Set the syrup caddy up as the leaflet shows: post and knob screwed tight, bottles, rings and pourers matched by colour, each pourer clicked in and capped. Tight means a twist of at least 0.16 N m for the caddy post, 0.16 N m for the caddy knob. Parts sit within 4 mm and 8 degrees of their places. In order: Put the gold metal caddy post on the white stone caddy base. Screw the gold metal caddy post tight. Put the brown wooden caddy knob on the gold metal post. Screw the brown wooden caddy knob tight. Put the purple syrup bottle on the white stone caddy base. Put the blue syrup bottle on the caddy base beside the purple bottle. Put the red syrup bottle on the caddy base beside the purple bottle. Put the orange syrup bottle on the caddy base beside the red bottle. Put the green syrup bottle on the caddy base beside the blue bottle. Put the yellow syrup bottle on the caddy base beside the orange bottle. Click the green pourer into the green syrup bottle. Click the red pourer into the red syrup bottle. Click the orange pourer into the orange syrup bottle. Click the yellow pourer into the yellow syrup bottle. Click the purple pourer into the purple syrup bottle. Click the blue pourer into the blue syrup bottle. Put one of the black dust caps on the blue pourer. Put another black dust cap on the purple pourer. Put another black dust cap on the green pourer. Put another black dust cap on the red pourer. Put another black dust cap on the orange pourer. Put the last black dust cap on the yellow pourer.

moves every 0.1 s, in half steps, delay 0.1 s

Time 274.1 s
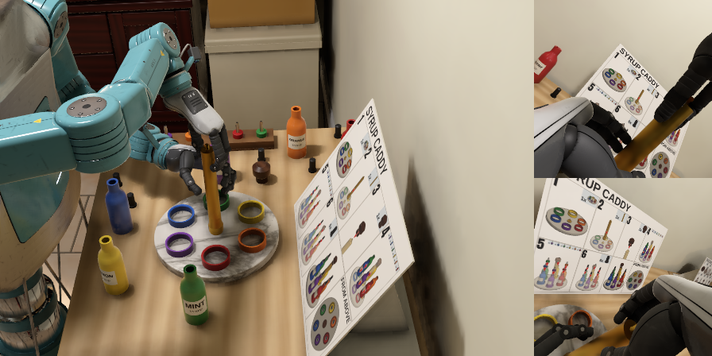C539 R468702514500600500569500427037t516521624i521572625m505574625e434649462 L466720514527505404404500473036t515479624i521428625m504428625e378717602

hold
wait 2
R499500497
R497500497500498500500
R497500497500482500500
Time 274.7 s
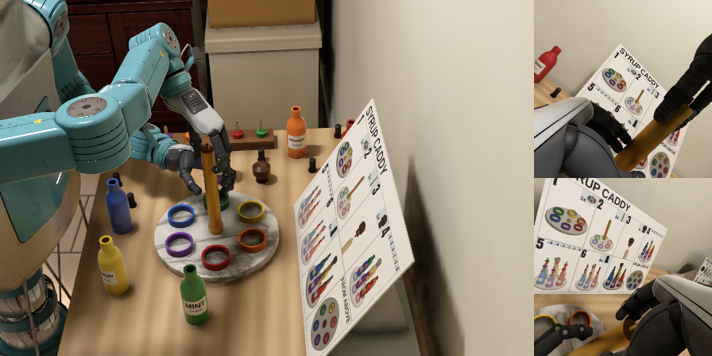C539 R468702513500600500569500427044t516517624i521576625m504577625e434649461 L466720514527505404404500473036t515479624i521428625m504428625e378717602

R499500497500460500500e505486465
R501500498500436500500
R500500500500418500500e508498426
R500500500500410500500
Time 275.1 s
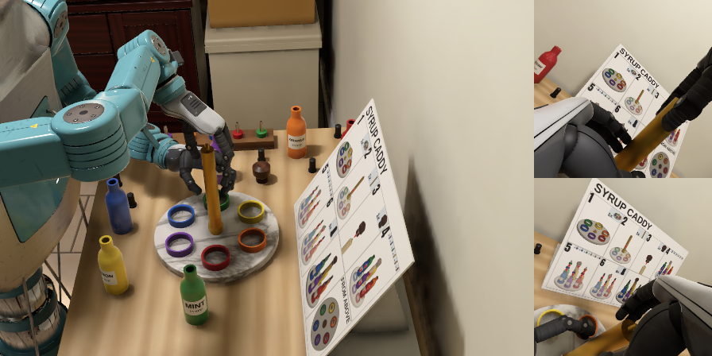C539 R468702513500600500589500455044t516517624i521576625m504577625e435647454 L466720514527505404404500473036t515479624i521428625m504428625e378717602

R500500500502408501500
R500498500502408501500
R498500499500408500500
R500502500500408500500
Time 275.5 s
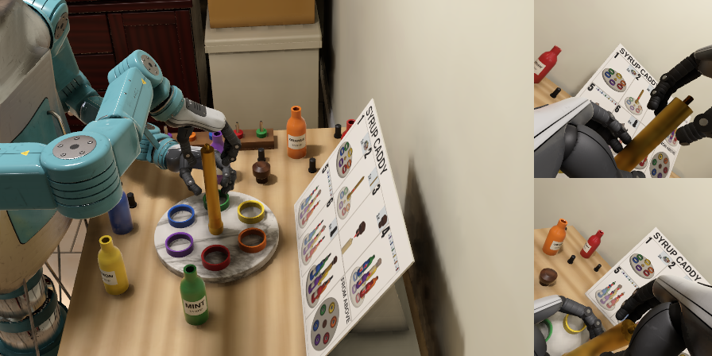C539 R468702514500600500598500521044t516517624i521576625m504577625e435648437 L466720514527505404404500473036t515479624i521428625m504428625e378718603

R502502501501408503500
R503500499501410503500
R503498499502412501500
R502500501502414501500
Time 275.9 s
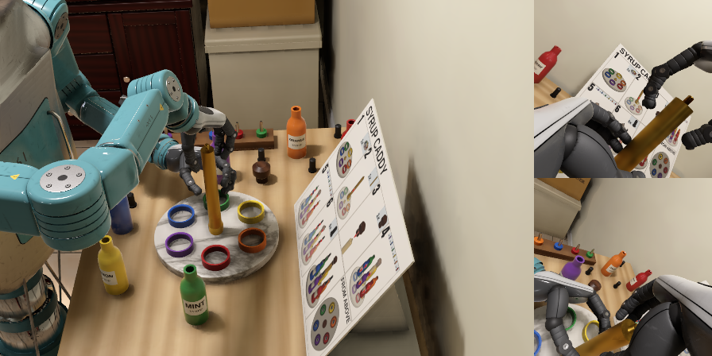C539 R467703514500600499563501577044t516517624i521576625m504577625e432651425 L466720514527505404404500473036t515479624i521428625m504428625e378718602

R502500501502414501500
R500500500500410500500
R500500500500408500500
R500502500500406500500e511510567
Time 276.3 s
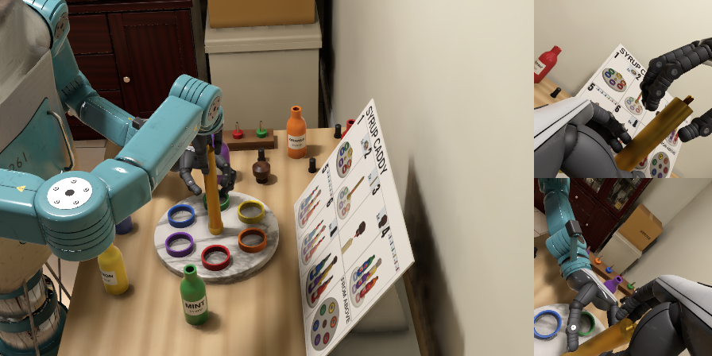C539 R467702513500600500504500600044t516517624i521576625m504577625e433657426 L466720514527505404404500473036t515479624i521428625m504428625e378718602

R499500502500408500500e511490580
R499498502501422498500
R499500502501442498500t500502500i500499500m500499500
R499502497500466500500t500505500i500495500m500495500
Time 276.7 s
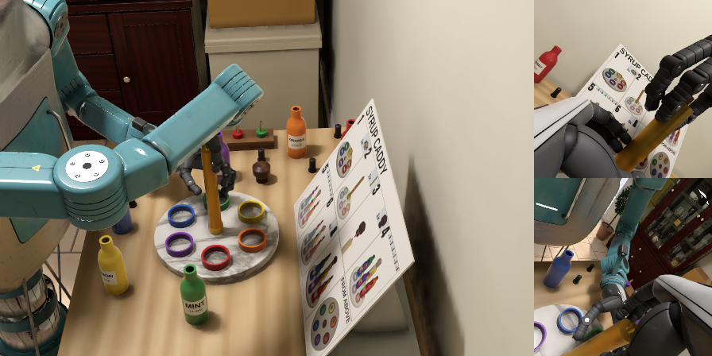C539 R467702513500600501447499585044t516517624i521576625m504577625e435658442 L466720514527505404404500473036t515479624i521428625m504428625e378718602

R497500497498486499500
R497500497t499504500i500496500m500495500
Rt500503500m500499500
Rt500499500m500499500
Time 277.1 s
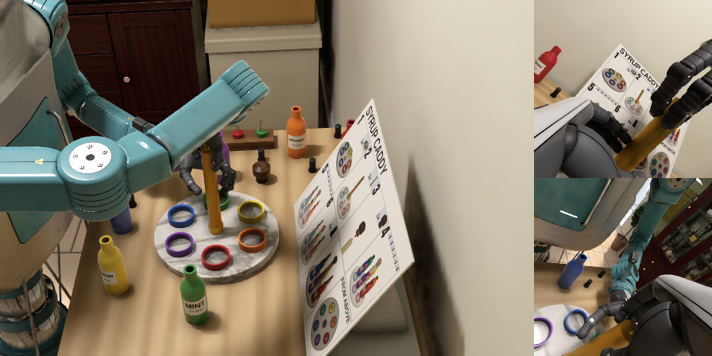C539 R466702513500600500438500578034t515522624i521571625m504571625e435658446 L466720514527505404404500473036t515479624i521428625m504428625e378718602

Rt500502500i500498500m500499500
Rt500508498i500494499m500496499
Rt500503500i500497500m500496500
Rt500503500i500496500m500496500
Rt500501501i500497501m500496501
Ri500496500m500496500
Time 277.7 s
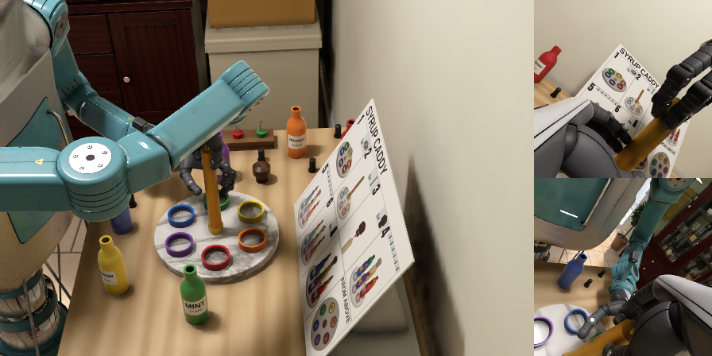C539 R466702513500600500438500579025t515527624i521567625m505567625e435658446 L466720514527505404404500473036t515479624i521428625m504428625e378718602

Rt500503500i500495500m500495500
Rt500499500i500495500m500495500
Ri499500500m500495500
Rt500507498i500496498m500499499
Rt501515496i499492497m500498498
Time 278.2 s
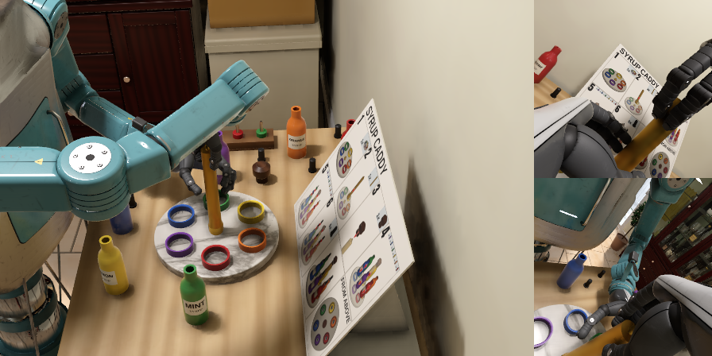C539 R466702513500600500438500579021t515526624i521563626m504562626e435658446 L466720514527505404404500473036t515479624i521428625m504428625e378718602

Rt501517496i500491497m500497498
Rt501513497
Rt501513497
R500500500500506500500i499491497
R500500500500514500500
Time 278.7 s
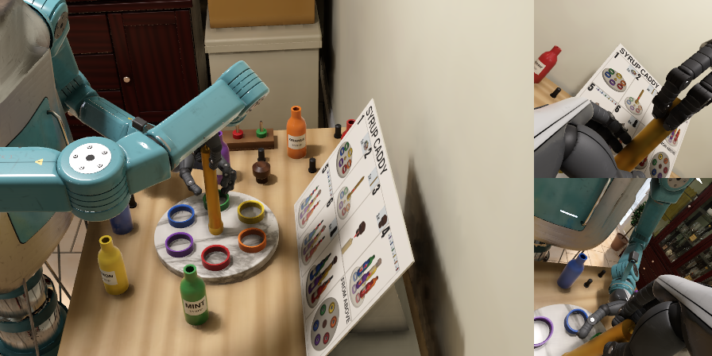C539 R466702513500600500438500579018t515530624i522562625m504563625e435658446 L466720514527505404404500473036t515479624i521428625m504428625e378718602

R500500500500522500500t501514496m500495498e500496471
R500500500500530500500t502514496i499490497
R499500502500534500500
R500500500502534501500t502515496
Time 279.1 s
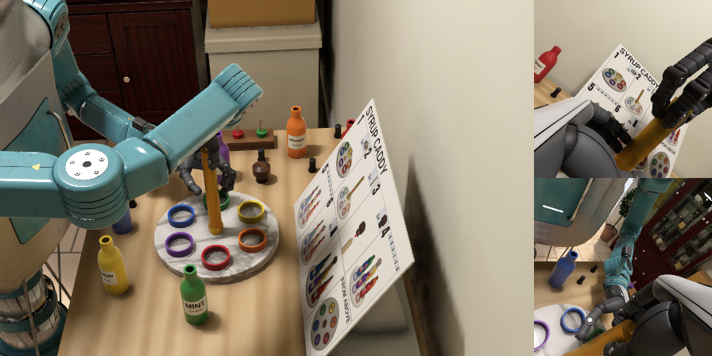C539 R466702513500600500451500587018t515530624i521562625m504563625e435658441 L466720514527505404404500473036t515479624i521428625m504428625e378718602

R500500500502534501500
R500500500500534500500t502516495
R500500500500534500500i500489497
R499500502500534500500e494484471
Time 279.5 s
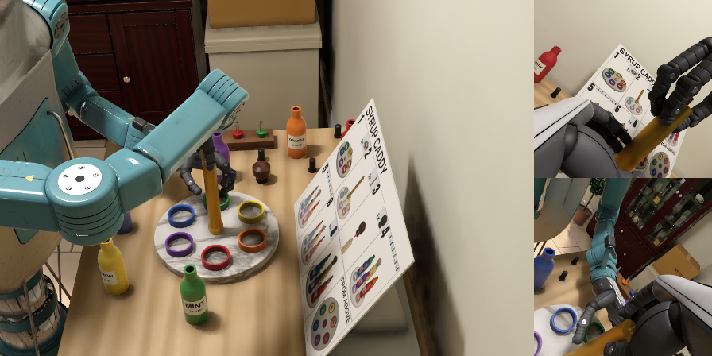C539 R466702513500600500474500597017t515530624i521562625m504562625e434658433 L466720514527505404404500473036t515479624i521428625m504428625e378718602

R499500502500534500500t503517495i499489496m500494498
R499500502500534500500
R499500502502528501500i499489496
R499500502502522501500t503518494
